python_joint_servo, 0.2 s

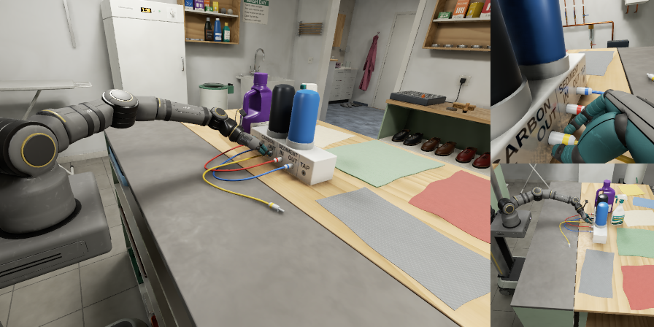R joints 136 -83 114 53 9 46 142, 715 48 898, 76 -8 -64, -10 -99 1, 9, tips 14 24 104, 13 54 106, 6 37 53. Torso joints 530. Base. Camera 168 -606 1248, 52 74 -42, 83 -55 5
arm.servo_j([2.369, -1.444, 1.982, 0.918, 0.161, 0.795, 2.473])
arm.gripper.move(0.009)
arm.move_thumb(0.014, 0.024, 0.104)
arm.move_index(0.013, 0.054, 0.106)
arm.move_middle(0.006, 0.037, 0.053)
torso.move(0.530)
base.move(0.000, 0.000, 0.000)

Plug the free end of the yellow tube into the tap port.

arm.servo_j([2.257, -1.362, 1.959, 1.105, 0.158, 0.768, 2.449])
arm.gripper.move(0.015)
arm.move_thumb(0.013, 0.020, 0.104)
arm.move_index(0.013, 0.060, 0.105)
arm.move_middle(0.006, 0.035, 0.058)
